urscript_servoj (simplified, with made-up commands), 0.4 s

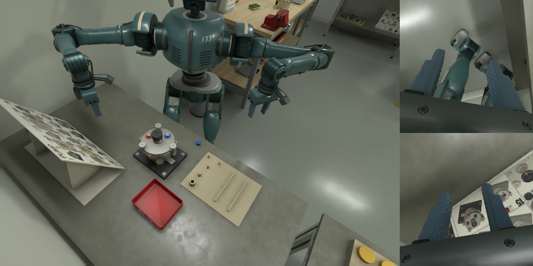R joints 90 73 -79 114 -86 99 97, 395 -340 171, 1 0 -100, 83 56 1, 38. L joints 110 80 -97 132 -78 97 -99, 312 306 181, -1 0 -100, 47 -88 0, 52. Torso joints 409. Base. Camera 947 101 777, -63 -2 -77, -11 99 6
right: servoj([1.5679, 1.2778, -1.3862, 1.9904, -1.4985, 1.7301, 1.6908])
right: rq_move(168)
left: servoj([1.9272, 1.4010, -1.6922, 2.3117, -1.3624, 1.7016, -1.7300])
left: rq_move(134)
set_torso([0.409])
set_base([0.000, 0.000, 0.0000])

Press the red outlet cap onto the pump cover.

right: servoj([1.5677, 1.2756, -1.3865, 1.9894, -1.4996, 1.7298, 1.6921])
left: servoj([1.9259, 1.3997, -1.6935, 2.3079, -1.3635, 1.7014, -1.7327])
set_base([-0.016, -0.048, 0.1613])
